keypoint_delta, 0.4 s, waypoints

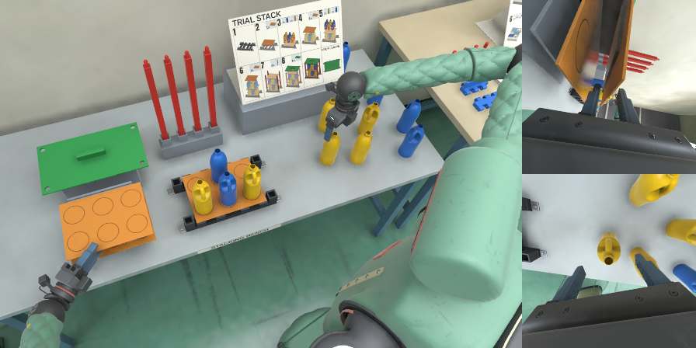R 307 1088 863, 0 100 -1, 72 1 69, 90. L -433 1135 436, 41 0 91, 0 -100 0, 30. Base. Camera 1997, 4 85 53, 100 -4 0

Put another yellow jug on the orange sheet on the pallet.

R499508500500501500500500500 L500501500499499500499499500
